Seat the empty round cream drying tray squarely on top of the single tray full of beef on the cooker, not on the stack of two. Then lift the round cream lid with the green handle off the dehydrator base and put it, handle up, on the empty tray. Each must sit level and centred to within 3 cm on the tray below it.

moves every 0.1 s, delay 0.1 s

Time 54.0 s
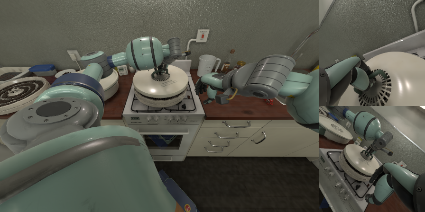C547 R541573330504597524468479592033t515523624i521571625m504571626r488572621e606533238 L501584396493599515548516414000t516451620i521446625m507453623r488451619e433550351

L499508498
L498507498
hold
hold
hold
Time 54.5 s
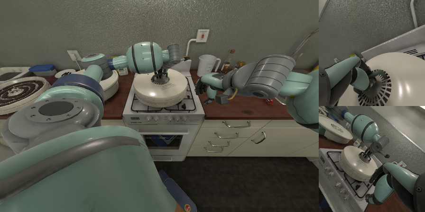C547 R541573330504597524468479592033t515523624i521571625m504571626r488572621e606533238 L501589396493599515548516414000t516451620i521446625m507453623r488451619e432551351

hold
hold
L499498498i498528485
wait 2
Lt504471482i498527485
L499499498t502485493i499513495m499504498r500501500
Lt500501500i500501500m500500501r500499500
L500498499i500499500m500499500
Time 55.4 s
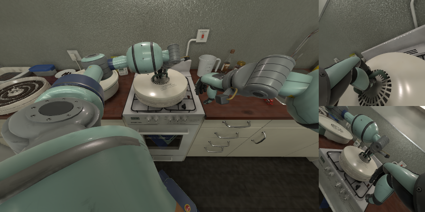C547 R541573330504597524468479592033t515523624i521571625m504571626r488572621e606533238 L501589396493599515548516414000t517452621i522445626m506453624r488451620e432551351

Lr500499500
L499497499t499500499i499500499m501498499r500499500
Lt499501500i499500499m501497500r500498500
L499497500t499506501i499496500m501493501r500494500
L499496500t498513503i500493500m500490501r500489501
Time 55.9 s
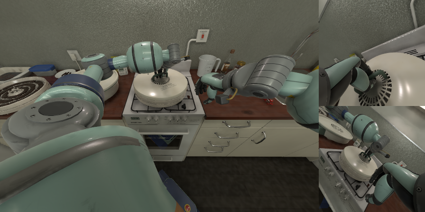C547 R541573330504597524468479592033t515523624i521571625m504571626r488572621e606533238 L501588396493599515548516414000t518453620i521442626m507452623r488448620e432551351

L499495499t497519504i500491500m500487502r500484501
L499494498t498520503i500490500m499484502r500486501
L500489497t499517502i500489500m499486501r499487501
L501481496t500515501i500489500m498484501r499489501
L500471494t500509500m498489500e513486505
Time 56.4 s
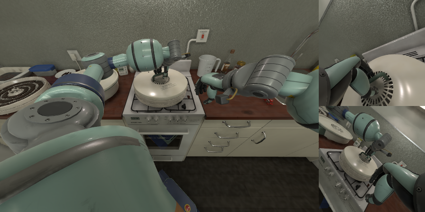C547 R541573330504597524468479592033t515523624i521571625m504571626r488572621e606533238 L501584396493599515548516414032t515477625i521428626m506431625r488428621e433551351

L497464491e509469505
Re500504500 L491463487e501461501
L484465483e494461497
L480468480e492466495
L478471480e490469493
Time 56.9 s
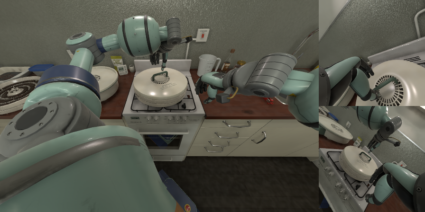C547 R541572330504597524468479592033t515523624i521571625m504571626r488572621e605532238 L497566390493599515548516414046t515484624i521422626m504422625r487422622e429535350

L478476481e490473492
L482482485e495481494
L488486491e500486497
L494493496499499500500e506491501
Le509493503
